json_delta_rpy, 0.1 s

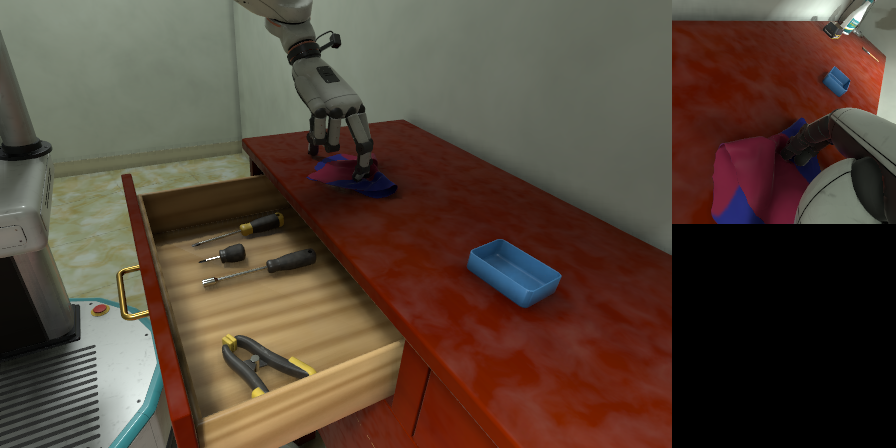R 156 705 780, 0 0 -100, 97 24 0, 126, tips 21 -4 177, 33 140 178, 9 145 177, -14 57 94, -30 56 85. Camera 851 318 1111, -74 42 -52, 47 88 5

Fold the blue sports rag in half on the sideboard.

{"arm": {"position": {"x": 0.2, "y": -0.5, "z": 2.9}, "grip": 0.94, "index": {"index_x": 1.0, "index_y": -0.8, "index_z": 0.2}, "middle": {"middle_x": 1.0, "middle_y": -1.4, "middle_z": 0.7}}}
